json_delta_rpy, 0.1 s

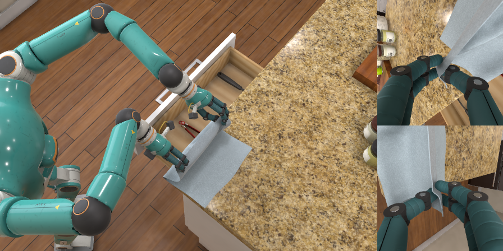R 586 -102 323, 60 -35 -72, 53 -49 69, 0, tips 0 -10 145, 12 1 145, -12 2 146. L 726 45 319, 65 -35 -67, -69 9 -72, 0, tips 0 4 147, 12 -4 147, -12 -7 148. Camera 581 -570 1591, 3 43 -90, 100 -8 -1

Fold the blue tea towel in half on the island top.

{"right": {"position": {"x": 9.7, "y": -8.3, "z": -13.0}, "rotation": {"roll": -1.0, "pitch": 0.9, "yaw": 3.4}}, "left": {"position": {"x": 9.5, "y": -7.5, "z": -12.0}, "rotation": {"roll": 1.7, "pitch": -0.4, "yaw": 0.2}, "thumb": {"thumb_x": 0.0, "thumb_y": 3.0, "thumb_z": 2.0}, "index": {"index_x": 0.0, "index_y": -3.0, "index_z": 1.0}, "middle": {"middle_x": 0.0, "middle_y": -3.0, "middle_z": 2.0}}}
